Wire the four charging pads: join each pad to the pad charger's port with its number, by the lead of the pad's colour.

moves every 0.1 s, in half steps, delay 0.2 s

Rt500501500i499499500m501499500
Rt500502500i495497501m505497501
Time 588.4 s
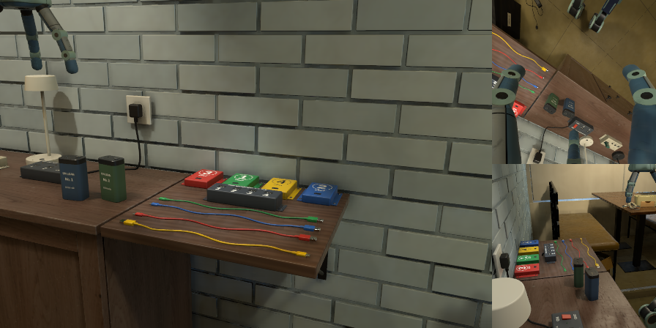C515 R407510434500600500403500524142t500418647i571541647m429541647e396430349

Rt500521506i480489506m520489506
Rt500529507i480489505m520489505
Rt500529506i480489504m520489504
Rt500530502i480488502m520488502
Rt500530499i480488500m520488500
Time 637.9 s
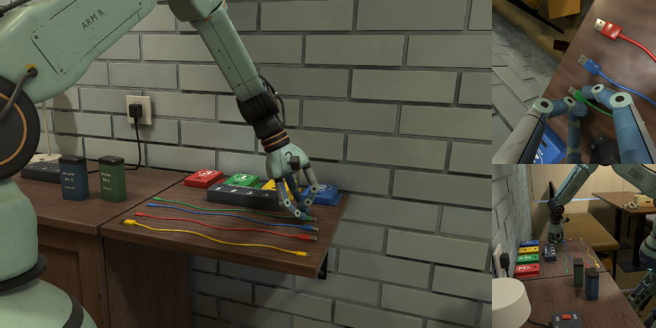C515 R534586464544588484417547530020t500511629i518510647m482511647e465469429

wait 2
R500504500t500500499
R500506500t500500499
R500508500
R498508499
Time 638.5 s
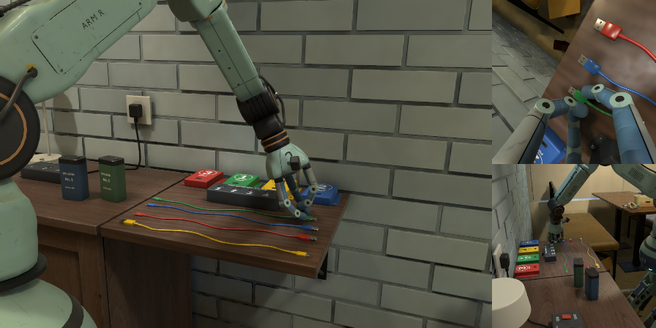C515 R534586464544588484417547530020t500512627i518510647m482511647e465469429

R500506497
R501506498t500500501i501501500
R501506498m501501500
Ri502503500m501502500
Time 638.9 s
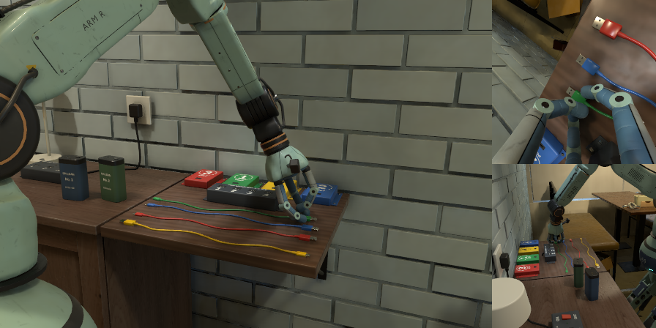C515 R534587464544588485417547530020t500512627i518509646m482510646e465470429

Rt500499501i503504501m501503501
Ri503505501m501504501
Rt500499502i491498501m509498501
Rm510498501
Rm509498501
Rt500501498m509497500
Rt500501497m512496498
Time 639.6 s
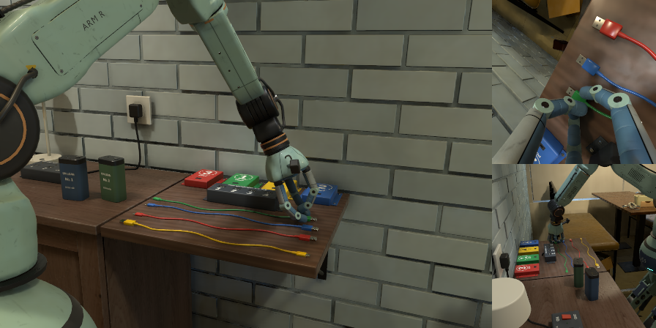C515 R534587464544588485417547530012t500511629i514508647m487507648e465470429

Rm513496495
hold
hold
hold
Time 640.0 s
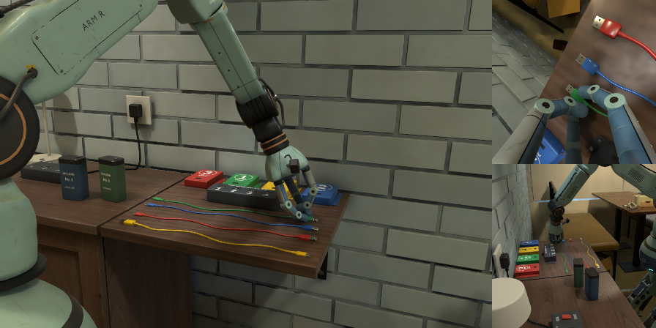C515 R534587465544588485417547530011t500512627i515507648m490504649e465470429

hold
R504500495
R506494495
R511492495
R512492497t500500501m497506499
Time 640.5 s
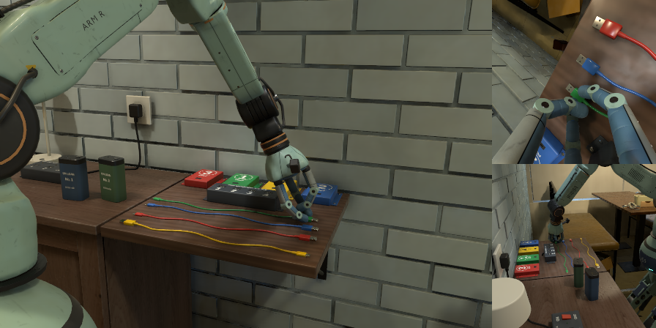C515 R534587464544588484417547530010t500512627i515508649m492502647e465469429

R514496495m494509500
R517500493t500499502m495509499
R520500492t500499502m497507498
R521500491t500499502i496499500m501501498
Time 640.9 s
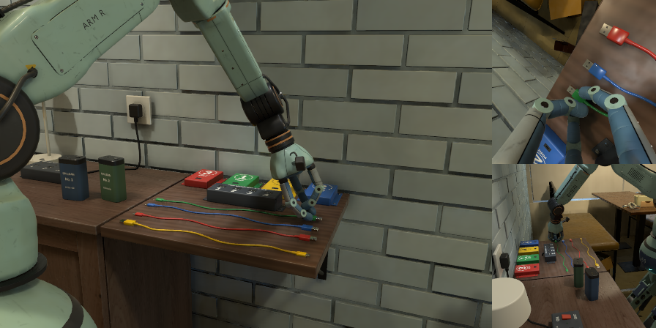C515 R537586463544588484417547530013t500512627i512508648m487509647e467470428

R524500490i495499500m504494498
R524500490t500501498i496499500m504493500
R527500490t500501497i495499499m505490500
R530500490i494499499m506491500
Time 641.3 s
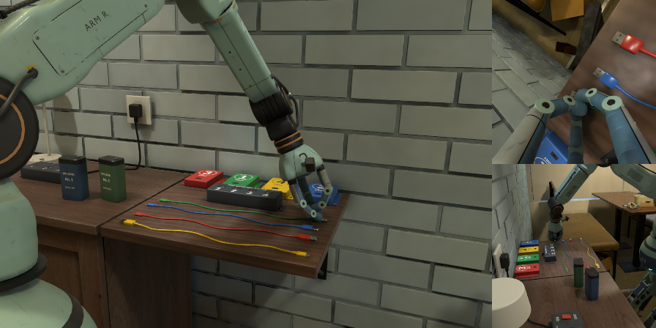C515 R542586461544588484417547530011t500511630i509507648m486510646e469471427

R528500488m507493500
R525500489m510497499
R521500491m512502497
R517500493m512508495
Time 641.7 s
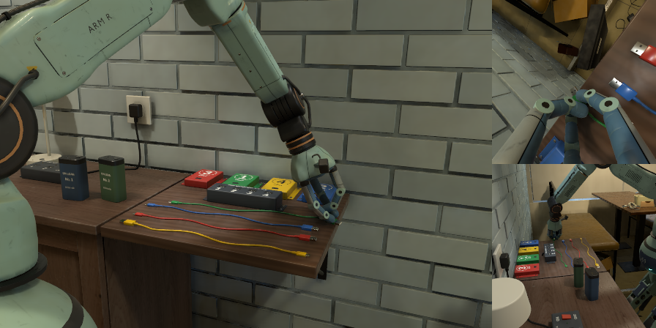C515 R548586458544588484417547531008t500512627i507508649m488500648e472472425

hold
hold
R500500500t500500501m496505501
Rm492507501
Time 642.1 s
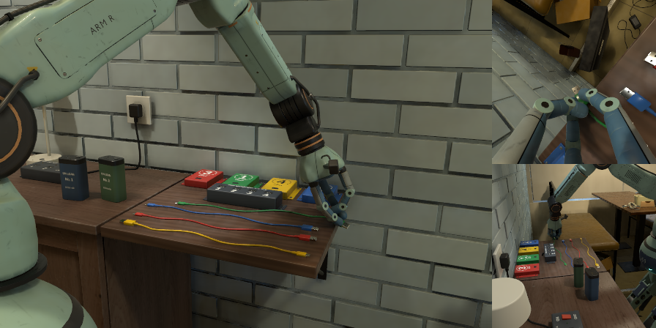C515 R551585457544588484417547530007t500512627i511511651m493503646e473473425

Rt500500501m490508501
Rt500500501m493508501
Rt500499501i495498498m499504500
Rt500499502i496499499m507499500
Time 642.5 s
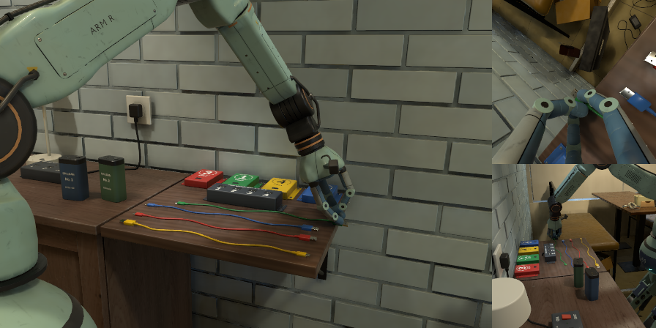C515 R551586457544588484417547530011t500512628i506508649m484509647e473473425

Rm509495500
R501500498t500501498m507494500
R507502497m508491499
R514502498m509492497
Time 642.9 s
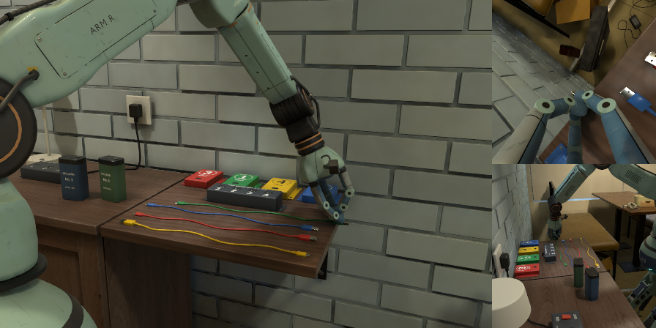C515 R551585457544588484417547530010t500511630i506506649m485511649e473473425

R519504494m509495498
R523506489i495498498m507500499
R521508488
R521510491
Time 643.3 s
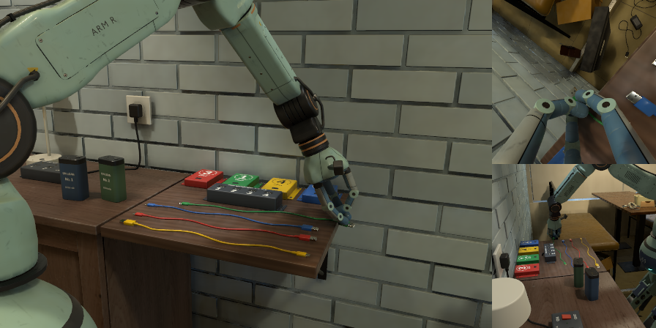C515 R554586456544588484417547531008t500513627i507508650m487503649e476475424

R520512492
R517512493
R512510497
R508508499
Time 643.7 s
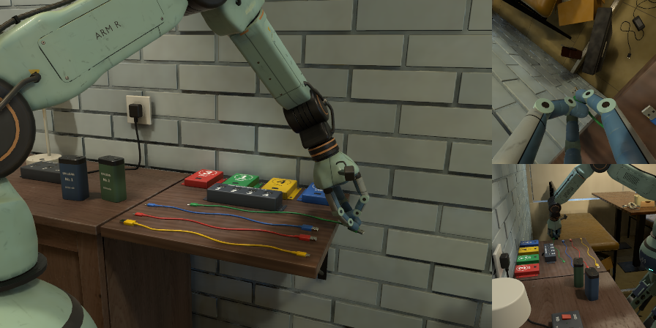C515 R559589454544588484417547531008t500513627i507507650m487504650e478477424

hold
R501502498
hold
hold
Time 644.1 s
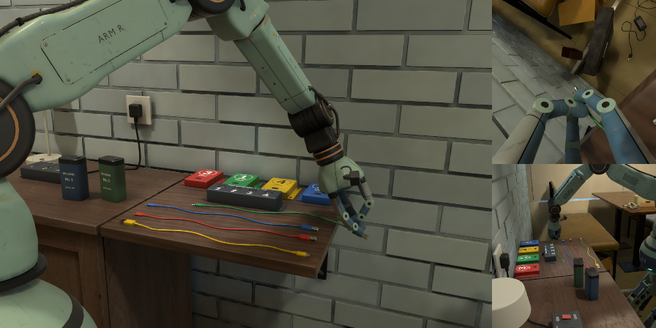C515 R560590453544588484417547530008t500513627i507507650m487504651e479478424

Rt500499502i510506501m491505501
Rt500499500i508505500m492505500
Rt500500499i508504500m492504499
Ri509503499m492505499
Ri509503499m495505498
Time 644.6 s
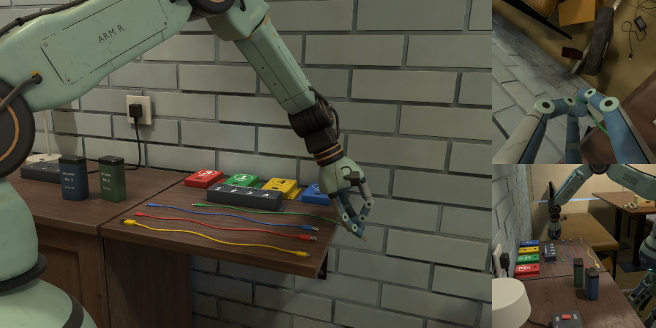C515 R560590453544588484417547530017t500512627i513510650m481508651e479478424

Ri509503499m498504498
Ri505501498m500502498
hold
Rm500500499
